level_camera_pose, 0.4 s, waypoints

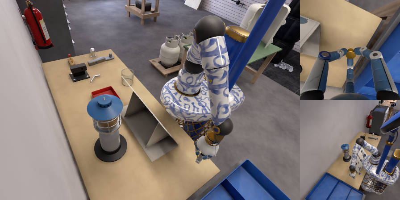R 310 708 347, 1 100 0, 40 0 -91, 19, tips 0 -16 146, 16 10 146, -15 9 146. Base. Camera 839, 7 71 70, 99 -10 0
R578677337501600500540500409019t500500500i500500500m500500500 B500500500

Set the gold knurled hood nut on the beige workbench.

R577686337500600500540500409004t501526485i468482475m533482474
